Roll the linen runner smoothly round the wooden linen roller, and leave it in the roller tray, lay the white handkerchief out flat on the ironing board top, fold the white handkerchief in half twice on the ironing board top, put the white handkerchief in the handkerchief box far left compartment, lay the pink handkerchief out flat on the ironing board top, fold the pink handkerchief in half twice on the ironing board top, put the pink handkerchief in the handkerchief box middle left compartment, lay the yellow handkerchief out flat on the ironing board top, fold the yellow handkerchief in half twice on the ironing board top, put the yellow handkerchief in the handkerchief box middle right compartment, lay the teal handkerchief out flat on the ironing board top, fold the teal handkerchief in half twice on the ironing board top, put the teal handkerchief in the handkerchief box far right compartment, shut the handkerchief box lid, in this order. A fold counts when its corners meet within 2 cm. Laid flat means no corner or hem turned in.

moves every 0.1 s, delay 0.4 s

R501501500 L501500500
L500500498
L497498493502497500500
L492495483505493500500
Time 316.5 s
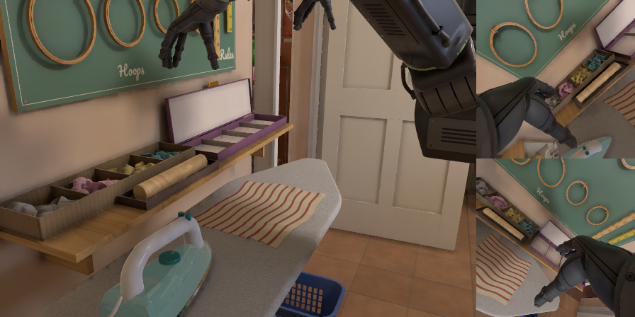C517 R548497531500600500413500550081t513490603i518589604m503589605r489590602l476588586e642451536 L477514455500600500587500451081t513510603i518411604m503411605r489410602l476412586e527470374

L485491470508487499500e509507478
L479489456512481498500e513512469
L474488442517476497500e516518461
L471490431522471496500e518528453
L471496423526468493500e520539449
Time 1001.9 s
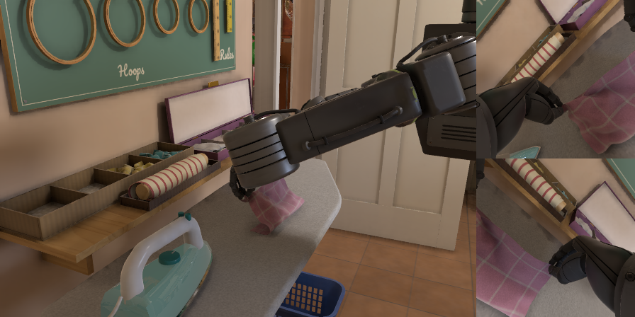C517 R527593526495600502412495548000t514538602i518549605m504548604r489545602l477547592e606545564 L503592483496600502586504449000t515463602i518452605m503452605r489458602l477456592e507541396

R498474501502498503500e496469506 L497475503502502503500e494468503
R497475502501498503500e497469505 L496475503502502503500e496469503
R496476503501498503500e497468504 L495476503502502503500e498474501
R495476504501498503500e498469503 L494475503501502503500
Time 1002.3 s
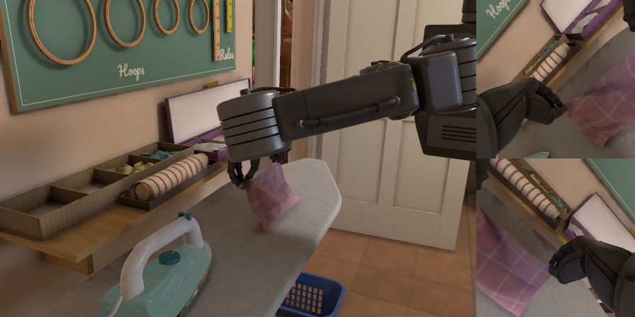C517 R526585526492600504411491546000t514538602i518549605m504548604r489545602l477547592e604535567 L502584484493600505584509447000t515463602i518452605m503452605r489458602l477456592e505532396

R494475504e498473502 L494476503501502503500
R494475504502498502500 L495476503502502503500
R493475504502498503500 L493476503
R492475505 L492476503502501503500
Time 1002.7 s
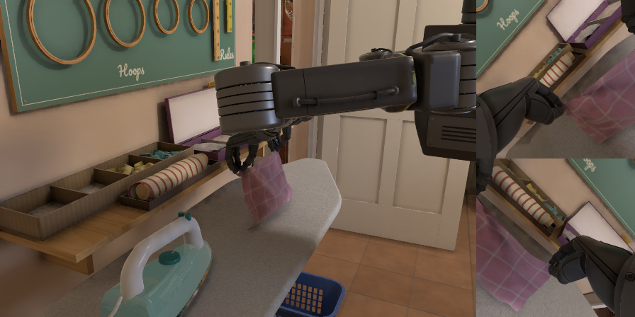C517 R524577527488599505411488544000t514538602i518549605m504548604r489545602l477547592e603526568 L500576485490599507583512446000t515463602i518452605m503452605r489458602l477456592e503522397

R491476506501498503500 L491476504502501503500
R490476507501499503500 L490476506502502503500
R489476507502499504500 L489476507502502503500e500487500
R489477506502499503500 L489477507502502503500e500487500
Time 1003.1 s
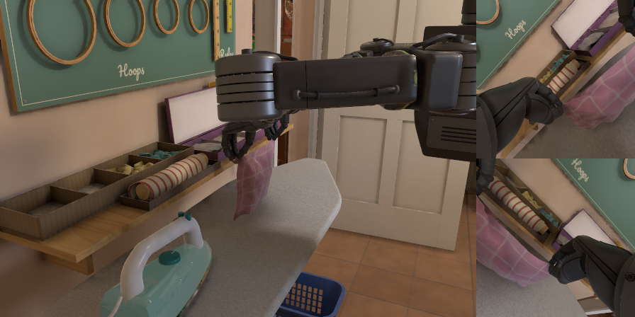C517 R522569528486599506410485542000t514538602i518549605m504548604r489545602l477547592e603519569 L498569486487599509582515444000t515463602i518452605m503452605r489458602l477456592e503518396

R492483504 L492482505
R496491502501499502500
hold
hold
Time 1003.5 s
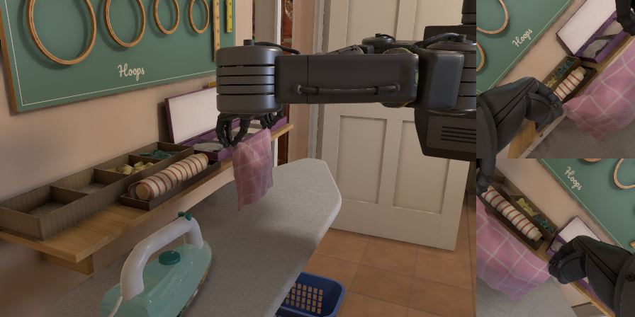C517 R519562530483598507410481540000t514538602i518549605m504548604r489545602l477547592e603516569 L494561488485598511580519443000t515463602i518452605m503452605r489458602l477456592e503515395

hold
hold
hold
hold
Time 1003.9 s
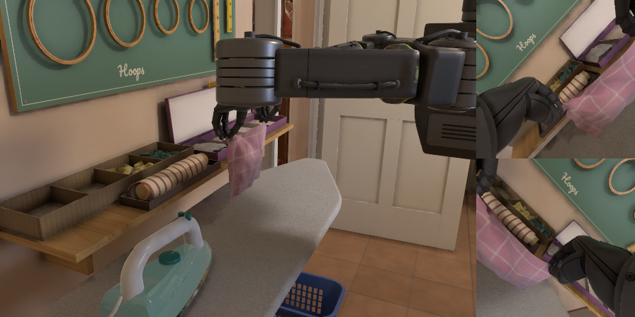C517 R517558531481598508410479539000t514538602i518549605m504548604r489545602l477547592e603513569 L493558489483598512579521443000t515463602i518452605m503452605r489458602l477456592e503513396

hold
hold
hold
hold
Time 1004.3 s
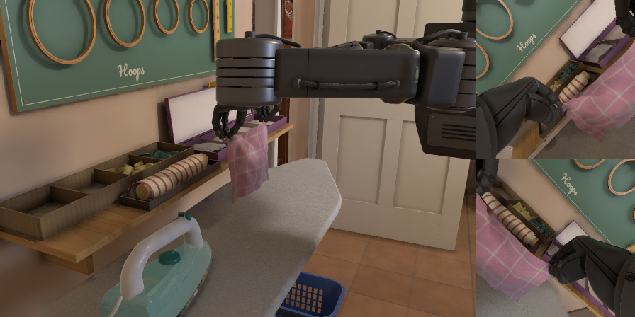C517 R517558531480598508410479539000t514538602i518549605m504548604r489545602l477547592e603513569 L492558489483598512579521443000t515463602i518452605m503452605r489458602l477456592e503512396

hold
hold
hold
hold
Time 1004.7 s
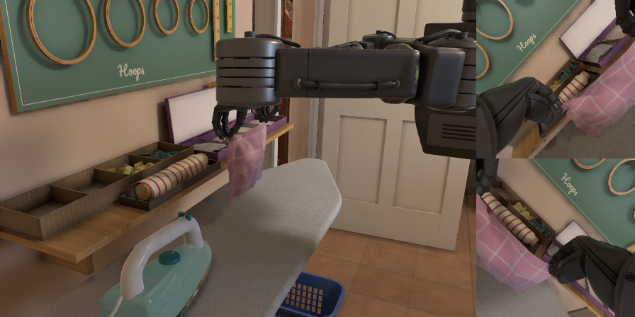C517 R517558531480598508410479539000t514538602i518549605m504548604r489545602l477547592e603514569 L492558489483598512579521443000t515463602i518452605m503452605r489458602l477456592e503512396

hold
hold
hold
hold
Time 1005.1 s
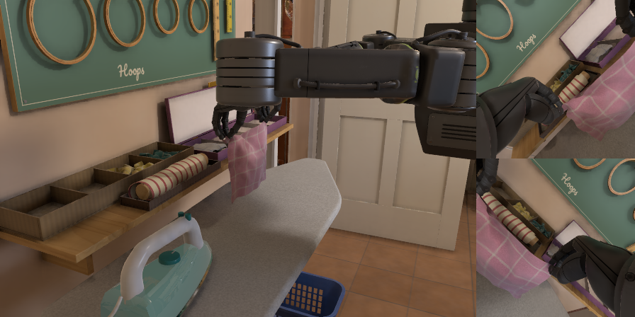C517 R517558531480598508410479539000t514538602i518549605m504548604r489545602l477547592e603514569 L492558489483598512579521443000t515463602i518452605m503452605r489458602l477456592e503512396

hold
hold
hold
hold
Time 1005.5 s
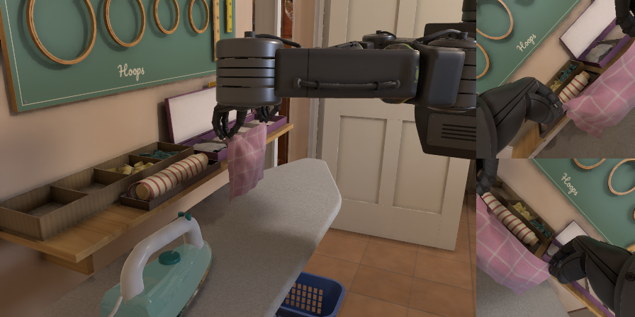C517 R517558531480598508410479539000t514538602i518549605m504548604r489545602l477547592e603514569 L492558489483598512579521443000t515463602i518452605m503452605r489458602l477456592e503512396

hold
hold
hold
hold
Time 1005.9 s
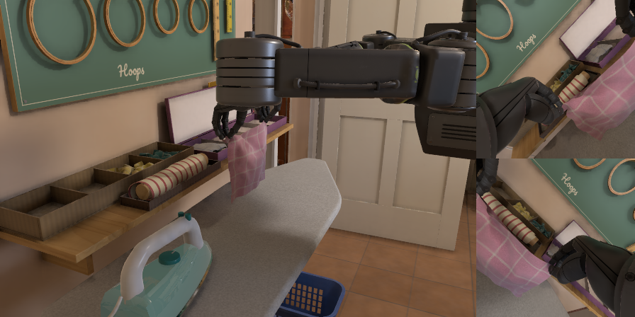C517 R517558531480598508410479539000t514538602i518549605m504548604r489545602l477547592e603514569 L492558489483598512579521443000t515463602i518452605m503452605r489458602l477456592e503512396

hold
hold
hold
hold
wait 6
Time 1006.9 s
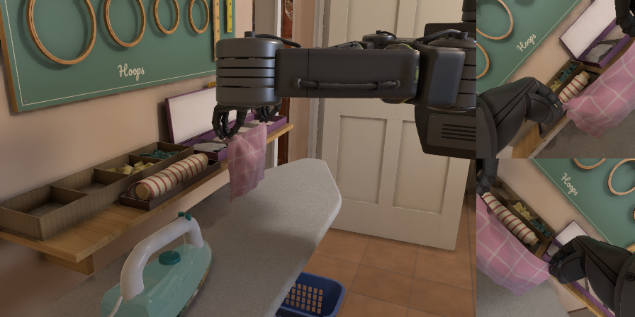C517 R517558531480598508410479539000t514538602i518549605m504548604r489545602l477547592e603514569 L492558489483598512579521443000t515463603i518452605m503452605r489458602l477456592e503512396

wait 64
R501501500 L500502499
R500508500 L500510500
R499516501 L499519501
R498522501 L498526502
R498523501 L498528502
R499522501500501499500 L499526501
R500520500 L502524500
R503517498500500501500 L504520499501500501500
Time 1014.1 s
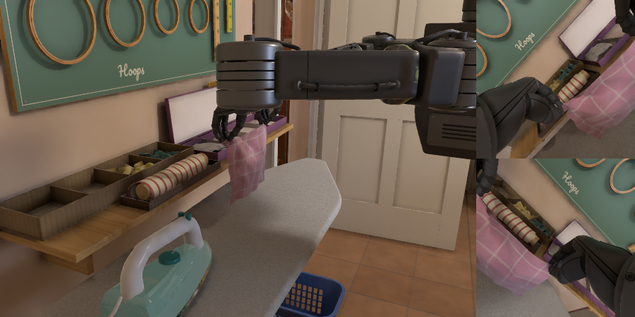C517 R516561531481598508410479539000t514538602i518549605m504548604r489545602l477547592e603514569 L492561489483598512579521443000t515463603i518452605m503452605r489458602l477456592e503514396

R506515497 L506517497501500502500e500507500
R511513494501499503500e505506502 L510514495502500503500
R514512492501499503500 L513512493502501503500
R516511490501499503500 L516511491502501503500
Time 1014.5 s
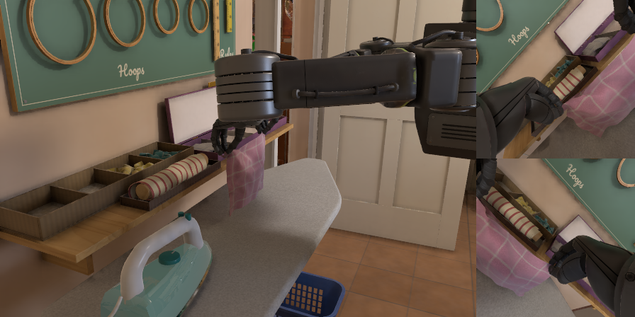C517 R516567532481598508410480540000t514538602i518549605m504548604r489545602l477547592e602518569 L492569490483598512579521443000t515463603i518452605m503452605r489458602l477456592e503518397

R517511490501499503500 L517511490
R517511490501499503500 L517511491501501502500
R517511491 L517510491502501502500
R516511492501499502500 L517510491
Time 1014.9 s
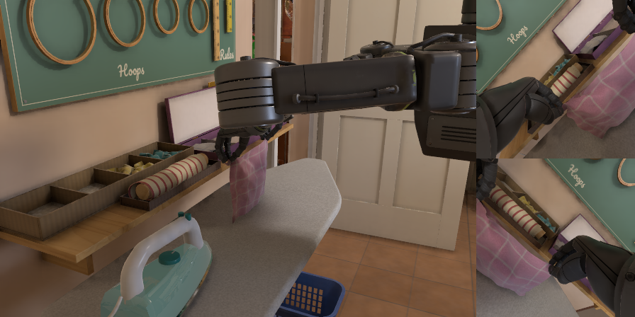C517 R519571530479597509411477539000t514538602i518550605m504548604r489545602l477547592e603521569 L494573489481597514579524443000t515463603i518452605m503452605r489458602l477456592e503521397

R516510492501499502500 L517510491502501502500
R515510492501499502500 L516510490501501502500
R515510490501499502500 L516511490501501502500
R515511490501499502500 L516511490501501502500
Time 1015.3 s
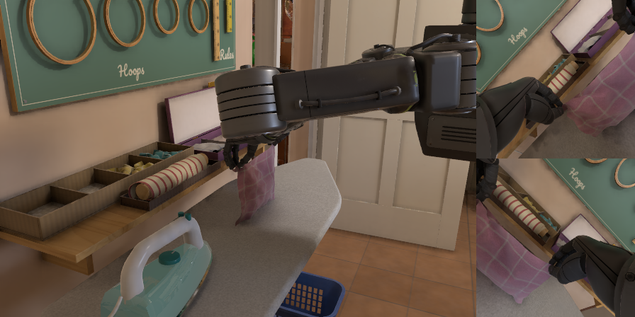C517 R523574528476597510411474538000t514538602i518550605m504548604r489545602l477547592e606523570 L499576486478596516577527442000t515463603i518452605m503452605r489458602l477456592e504523395

R516512489501499502500 L516512491501501502500
R516513490501499502500e503508499 L516512491e502507497
R516513489501499502500 L516512492501501501500e502507498
R517514490501499502500 L517514491501501501500e502508497
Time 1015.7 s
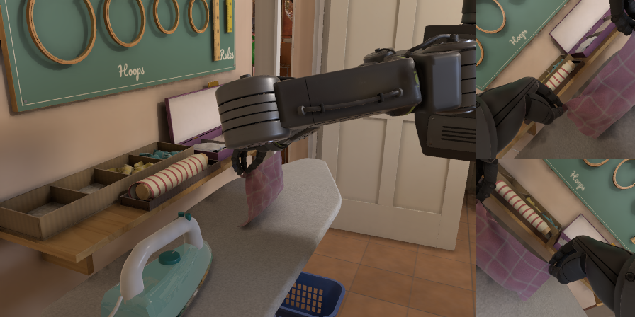C517 R528577525473596510411471536000t514538602i518550605m504548604r489545602l477547592e607526570 L504579483477596517576529442000t515463603i518452605m503452605r489458602l477456592e504526393

R518514490500498502500 L517516490502502501500e503511496
R518515491500498502500 L517518490
R518515491 L517518490501502502500
R517516491501499501500 L517517490
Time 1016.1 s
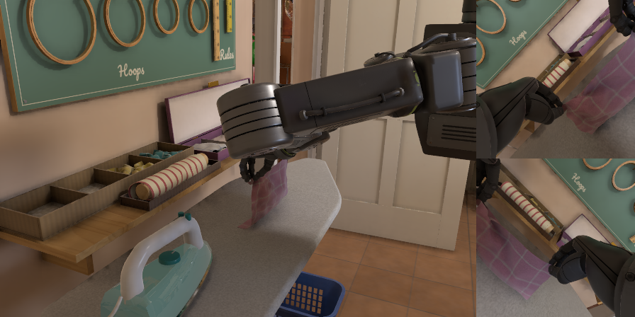C517 R532581522471595511412469535000t514538602i518550605m504548604r489545602l477547592e608529570 L508582481475595519575531442000t515463603i518452605m503452605r489458602l477456592e505529392

R517516492501499501500 L517517490501502502500
R518516491 L518516491e508519494
R518515490500499501500e514521497 L518516491e516535484
R518515489e526538492 L517515490e523543478
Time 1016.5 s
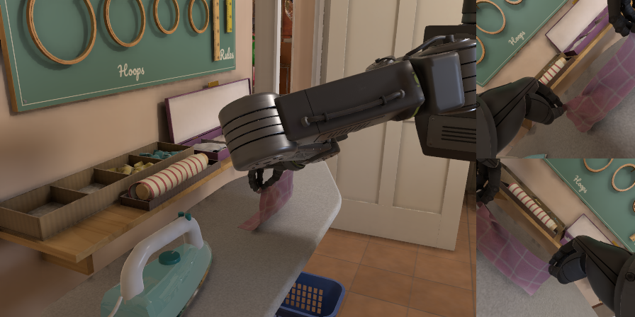C517 R537585519469595511412467533000t514538602i518550605m504548604r489545602l477547592e610532570 L513587478474594520574533441000t515463603i518452605m503452605r489458602l477456592e506533391

R518516490e536549488 L516515489e526544476
R518516490e536546487 L516515489e526539478
R517516492e530536488 L515515490e524533482
R513512494e519522491 L512512493e518523488
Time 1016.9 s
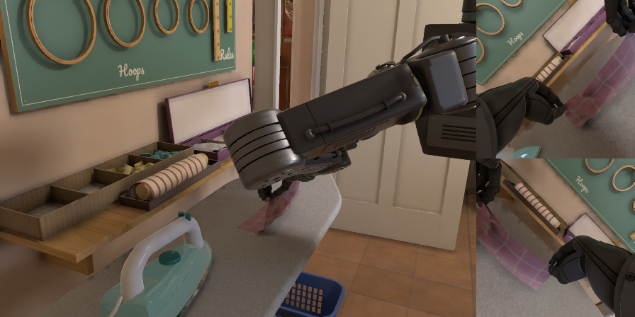C517 R542590517468594511411466532000t514538602i518550605m504548604r489545602l477547592e612537569 L518592475474594522572534440000t515463603i518452605m503452605r489458602l477456592e508539389

Le511514493
hold
R501502499
hold
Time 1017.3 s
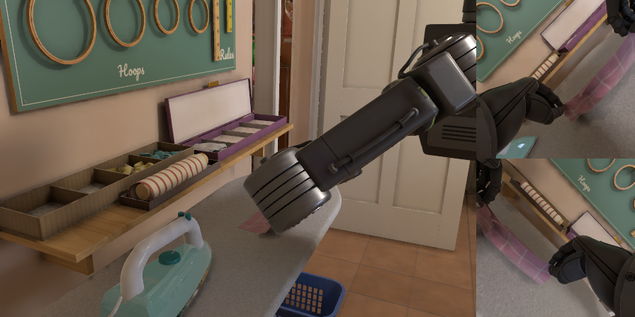C517 R547594514468594511411467532000t514538602i518550605m504548604r489545602l477547592e622550566 L523596472474594521572534440000t515463603i518452605m503452605r489458602l477456592e516551382

hold
hold
hold
hold
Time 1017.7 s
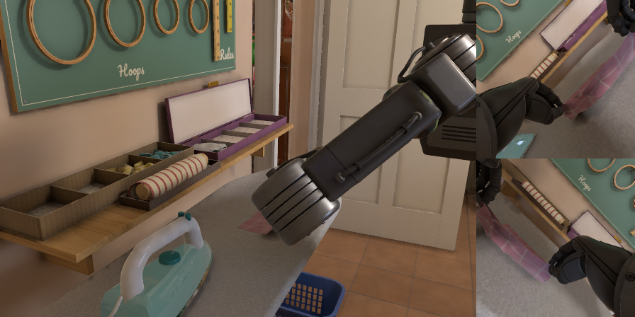C517 R548595513468594511412466532000t514538602i518550605m504548604r489545602l477547592e625553564 L524597472473594522572534440000t515463603i518452605m503452605r489458602l477456592e518555381

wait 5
R496505504499501498500 L496502504499499498500
R491509508499503496500 L491503509497498496500
R487512512498504494500 L487505514496498494500
R485512514498504493500 L484507515495498493500
R485512515497504492500 L484508514495498493500
R485511514497504492500 L485507513495498493500
R486512513497504493500 L486507512495498493500
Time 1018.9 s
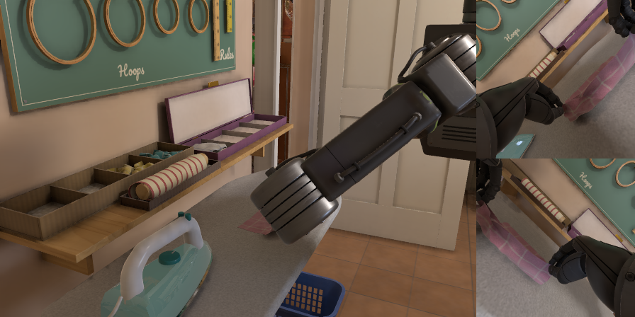C517 R546597515471595511411470534000t514538602i518550605m504548604r489545602l477547592e623553564 L522598474476595519574531440000t515463603i518452605m503452605r489458602l477456592e517555383

R487511512497504493500 L485507512496497494500
R488511511497504494500 L485509511496497494500e494496515
R488510511497504494500 L486510510496497495500
R488510510497504495500 L488511510496497495500
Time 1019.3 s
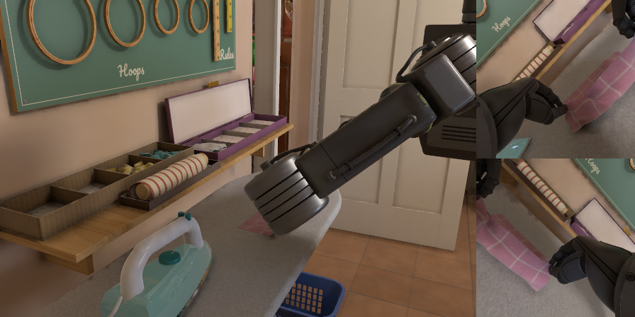C517 R542601519479597509411477539000t514538602i518550605m504548604r489545602l477547592e621552564 L518600477482597514577523440000t515463603i518452605m503452605r489458602l477456592e516554386

R488510509497504494500 L488511509496497495500
R489511508497504494500e487498498 L488511510497497495500
R489511509498504494500 L487512509497497495500
R489511509498504496500 L488512509497497496500
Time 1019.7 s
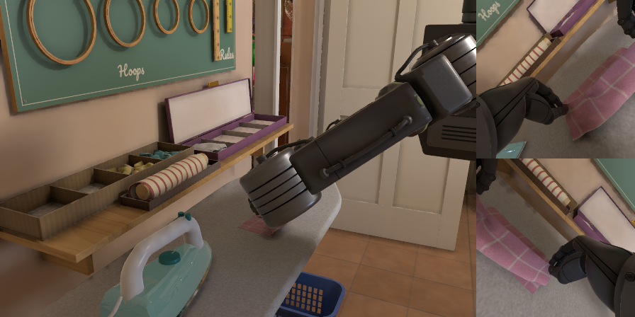C517 R538604523487599506411485543000t514538602i518550605m504548604r489545602l477547592e618552564 L513603481489599509580514442000t515463602i518452605m503452605r489458602l477456592e514553391

R489511508498504497500 L489512508497497496500
R490511507498503497500 L490511508
R491511506498503497500 L491511507498498497500
R491511506499502497500 L492511507
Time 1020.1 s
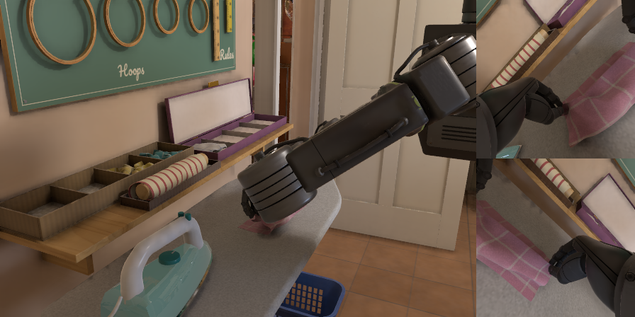C517 R535607525493600504412492547000t514538602i518550605m504548604r489545602l477547592e615552563 L510606484493600505582508444000t515463602i518452605m503452605r489458602l477456592e513554395

R492511506499502497500 L492511506499498497500
R493511506499502497500 L492510506499499498500
R494510505499502498500 L492510505498498498500
R496507503499502499500 L494508503499499498500
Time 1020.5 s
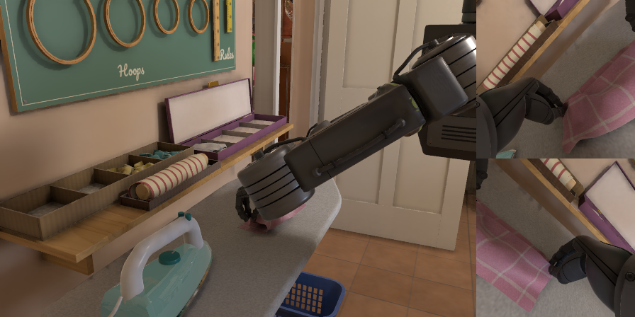C517 R532611528496600502414496550000t514538602i518550605m504548604r489545602l477547592e612552562 L506610486497600502584504446000t515463602i518452605m503452605r489458602l477456592e513554398

R498504501
L499502500
L500501499500500500500
hold
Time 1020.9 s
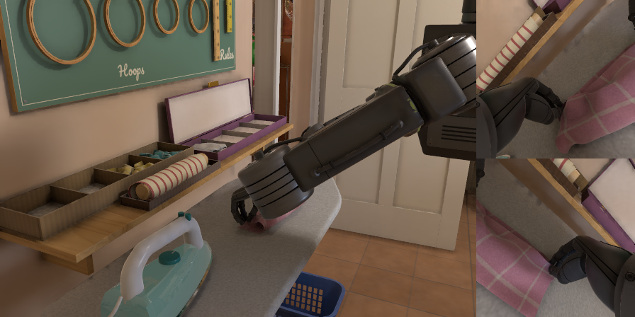C517 R529614529499600501415499552000t514538602i518550605m504548604r489545602l477547592e610553561 L504613488500600501585501447000t515463602i518452605m503453605r489458602l477456592e514555401

hold
L501500500
R501501499 L501501500
R500504500 L500503500
R500506500 L499506500
hold
R500504500 L500505500
R501503499
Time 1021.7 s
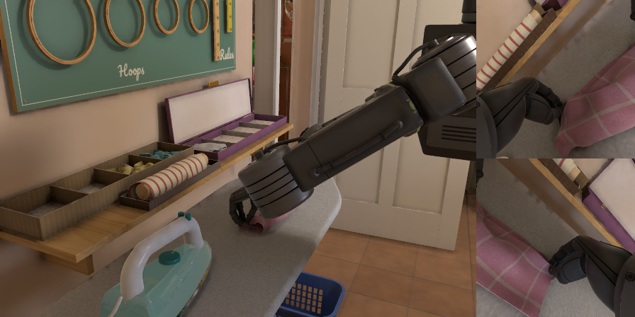C517 R529614530499600500415499553000t514538602i518550605m504548604r489545602l477547592e610553561 L503614488500600500585500448000t515463602i518452605m503452605r489458602l477456592e514555401

R501503499 L501503500
R501503499 L501503500
Rt501508497m500498500 L501502499t500490496r500499500
R502502499t500502499i500494498m500499500r500502500l500502500 L502499499t499496498i499506498m501502499r500497500l500497500
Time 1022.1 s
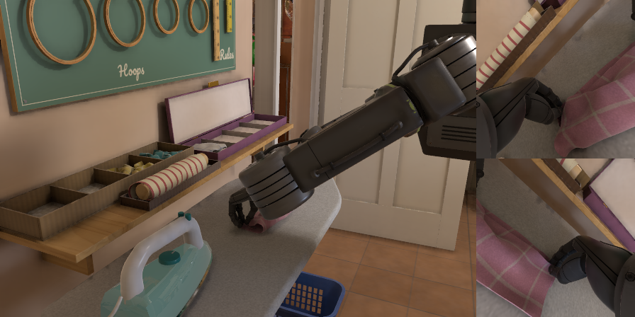C517 R529616530499600500415499553000t514538602i518550605m504548604r489545602l477547592e610554560 L502615489500600500585500448000t515463602i518452605m503452605r489458602l477456592e514556402

R503502498t499492502i499500500m500503501r500506500l500505500 L503499498t498506501i499499500m500497500r500492500l500493500
R504502498t499488503i500503500m500505501r500507500l500507500 L504500498t498511502i500496500m500495500r500490500l500491500
R504502498t499486503i500505501m499506501r500508500l500507500 L504502497t498511502i500495500
R505501498t500486503i500507501m499505501r500506500l500506500 L504502497t499510501i500493500m500495500r500493500l500493500
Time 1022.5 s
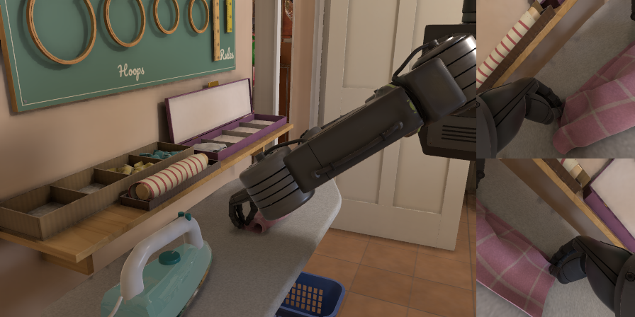C517 R529616530499600500415499553000t514538601i518550605m504548604r489545602l477547592e610554560 L503616489500600500585500448000t515463602i518452605m503452605r489458602l477456592e514556402

R505502497t500486502m500504500l500505500 L504503497t500505500i500496500r500496500
R505502497t500485501i500506500m500504500r500504500l500505500 L505503497t500507500i500495500m500495500r500495500l500494500
R505502497t500487501i500502500
R505502497t500485500i500504500m500505500r500505500l500505500 L505502497t500510501i500494500m500495500r500495500l500495500
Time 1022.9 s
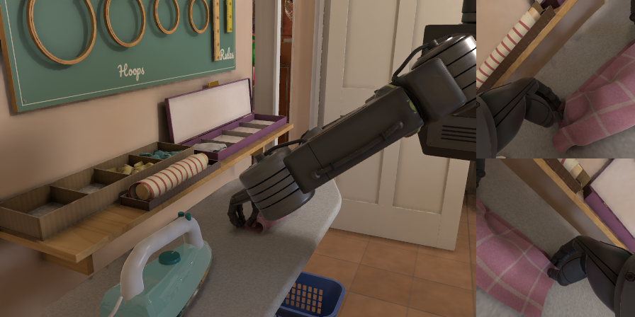C517 R529616529499600500415499553008t513531603i518552605m504552605r489552602l477553592e610554560 L503615488500600500585500448010t513472604i518449605m503448605r489449602l477448592e514556401

R505502497t500487500 L505502497t500510501m500496500l500496500
R505502498t500487500i500505500m500505500r500505500l500505500 L505502497t500512500i500493500m500493500r500495500l500495500
R505502498m500504500r500504500l500504500 L505502497t500511500m500496500
R505501498t500493499i500506499m500505500r500505500l500505500 L505502497t500513500i500495500m500495500r500495500l500495500
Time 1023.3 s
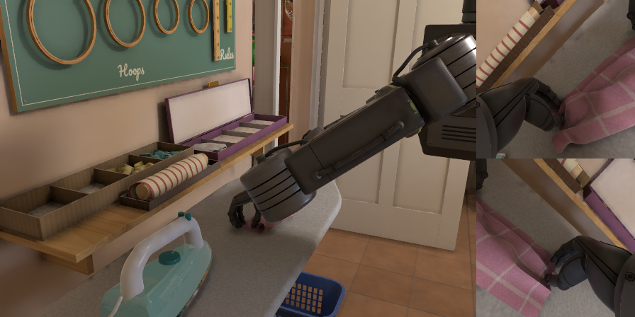C517 R530616529499600500415499553024t513521604i518558606m503557605r489557602l476559592e610554560 L504616487500600500585500448020t513476604i518443605m503444605r489443602l477441592e514557401

R505502497t500496499 Lt500510500i500496500m500496500
Rt500496500i500501500m501500500l501501499
Rt500508501i500495500m500497500r500495500l501494499 L502502499t500504501m501497501
Rt501517499i500490499m500494499r500492500l500492500 Lt500496501i500501501m500500501r500503500l500503500
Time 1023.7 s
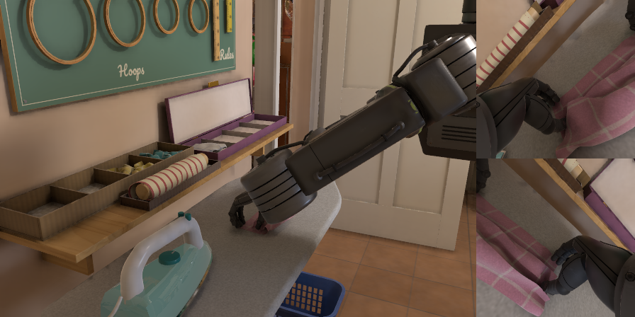C517 R532616528499600500415499553042t513508604i518562606m503562605r489563602l476565592e611555560 L506616487500600500585500448035t513485604i518437605m503438605r489438602l477436592e515557400

Rt501523498i500489499m500494499 Lt501486500i500505500m500502500r500505500l500505500
Ri500492499r500495500l500496500 Lt501479497i500509499m500505499
Rt500509499i500495500m500496500r500495500l500495500 Lt501479497i500510498l500503500
R500501500t500501500m500496500r500494500l500494500 Lt501486498i500507499m500505500r500504500l500504500
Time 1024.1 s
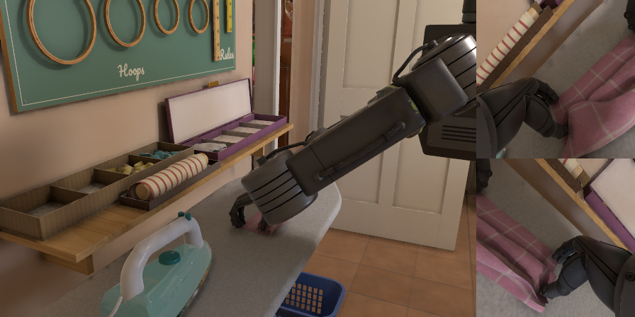C517 R533616527499600500415499553047t513505604i518565605m504565605r489565602l477566592e612555560 L506616486500600500585500448047t513494604i518434605m503434605r489434602l477432592e515557400

Rt500498501m500496501r500494500l500494500 Lt500497500m500504500r500506500l500506500
Rt500497501m500497500r500495500l500495500 Lt500503501m500504501r500506500l500506500
Rm500497500r500496500 Lr500505500l501505500
Ri500499501r500497500l500497500 Lt499504501i500501501m500503501r500504500l501504500
